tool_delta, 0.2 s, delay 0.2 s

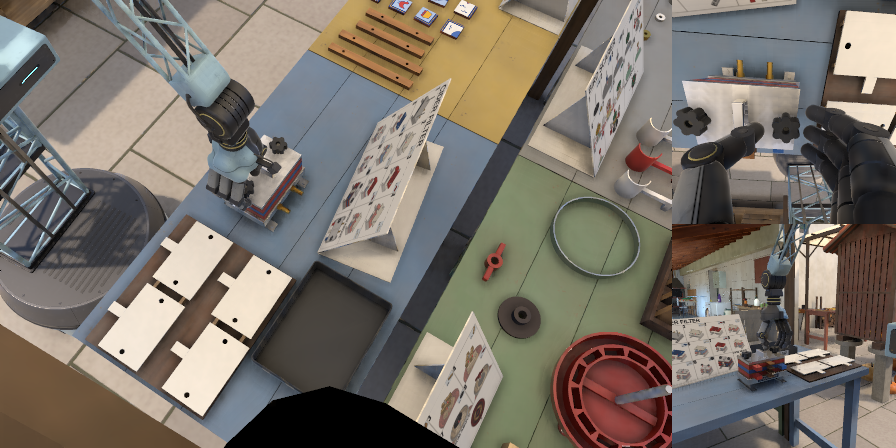R -176 1071 587, 0 100 1, -51 1 -86, 53, tips 0 -39 176, 30 37 178, 0 37 178, -30 37 178. Base. Camera 1222, 3 91 41, 100 -3 0

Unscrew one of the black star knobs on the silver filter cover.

R501501507499500588499t500500500i500500500m500500500r500500500 B500500500
